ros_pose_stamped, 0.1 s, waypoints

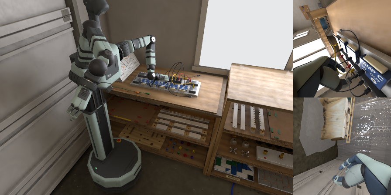R 354 -529 528, -55 -32 -77, 51 -86 0, 11, tips 13 22 104, 13 56 105, 6 37 62, -8 34 55. L 301 501 126, -21 83 -51, -97 -23 3, 12, tips 12 -22 104, 13 -57 105, 6 -37 62, -8 -34 55. Base. Camera 864 -879 996, -39 71 -58, 89 46 -3
right_pose: {position: {x: 0.3536, y: -0.5294, z: 0.5277}, orientation: {x: 0.908, y: 0.246, z: -0.327, w: 0.089}}
right_gripper: {position: 0.0113}
right_thumb: {thumb_x: 0.0128, thumb_y: 0.0224, thumb_z: 0.1044}
right_index: {index_x: 0.0128, index_y: 0.0560, index_z: 0.1052}
right_middle: {middle_x: 0.0057, middle_y: 0.0366, middle_z: 0.0620}
right_ring: {ring_x: -0.0081, ring_y: 0.0337, ring_z: 0.0554}
left_pose: {position: {x: 0.3015, y: 0.5008, z: 0.1256}, orientation: {x: -0.678, y: 0.545, z: 0.395, w: 0.297}}
left_gripper: {position: 0.0116}
left_thumb: {thumb_x: 0.0125, thumb_y: -0.0223, thumb_z: 0.1042}
left_index: {index_x: 0.0130, index_y: -0.0565, index_z: 0.1050}
left_middle: {middle_x: 0.0056, middle_y: -0.0366, middle_z: 0.0623}
left_ring: {ring_x: -0.0085, ring_y: -0.0340, ring_z: 0.0553}
base: {forward: 0.0000, left: 0.0000, turn_left: 0.000}

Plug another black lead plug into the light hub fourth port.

right_pose: {position: {x: 0.3535, y: -0.5293, z: 0.5277}, orientation: {x: 0.906, y: 0.252, z: -0.329, w: 0.088}}
right_gripper: {position: 0.0120}
right_thumb: {thumb_x: 0.0126, thumb_y: 0.0224, thumb_z: 0.1044}
right_index: {index_x: 0.0128, index_y: 0.0558, index_z: 0.1052}
right_middle: {middle_x: 0.0057, middle_y: 0.0366, middle_z: 0.0622}
right_ring: {ring_x: -0.0081, ring_y: 0.0337, ring_z: 0.0555}
left_pose: {position: {x: 0.3036, y: 0.4962, z: 0.1303}, orientation: {x: -0.677, y: 0.543, z: 0.395, w: 0.300}}
left_gripper: {position: 0.0112}
left_thumb: {thumb_x: 0.0121, thumb_y: -0.0226, thumb_z: 0.1037}
left_index: {index_x: 0.0128, index_y: -0.0563, index_z: 0.1050}
left_middle: {middle_x: 0.0055, middle_y: -0.0370, middle_z: 0.0613}
left_ring: {ring_x: -0.0084, ring_y: -0.0337, ring_z: 0.0551}
base: {forward: 0.0001, left: -0.0001, turn_left: 0.000}
